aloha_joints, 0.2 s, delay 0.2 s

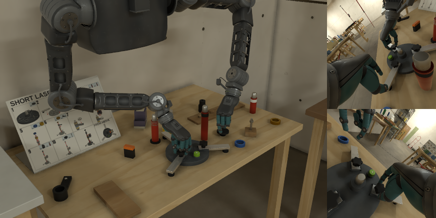R joints -22 4 -60 98 -47 -59 55, 196 103 52, 0 0 -100, 97 25 0, 13, tips 7 27 124, 21 66 126, 7 45 69, -10 42 61. L joints 28 86 -90 119 98 -11 -65, 235 301 104, 0 0 -100, -36 93 0, 18, tips 16 -24 124, 15 -70 126, 7 -43 74, -10 -40 66. Torso joints 449. Base. Camera 1099 -698 805, -71 56 -42, 63 78 -2
[0.487, 1.495, -1.571, 2.074, 1.719, -0.184, -1.143, 0.19, 0.016, -0.024, 0.124, 0.015, -0.070, 0.126, 0.007, -0.043, 0.074, -0.010, -0.040, 0.066, -0.381, 0.064, -1.040, 1.709, -0.820, -1.038, 0.965, 0.14, 0.007, 0.027, 0.124, 0.021, 0.066, 0.126, 0.007, 0.045, 0.069, -0.010, 0.042, 0.061, 0.449, 0.000, 0.000, 0.000]

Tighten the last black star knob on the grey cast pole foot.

[0.487, 1.496, -1.571, 2.074, 1.720, -0.184, -1.145, 0.19, 0.016, -0.024, 0.124, 0.015, -0.070, 0.126, 0.007, -0.043, 0.073, -0.010, -0.041, 0.065, -0.381, 0.062, -1.040, 1.707, -0.821, -1.039, 0.965, 0.16, 0.015, 0.024, 0.124, 0.015, 0.069, 0.126, 0.007, 0.045, 0.068, -0.010, 0.042, 0.060, 0.449, 0.000, 0.000, 0.000]
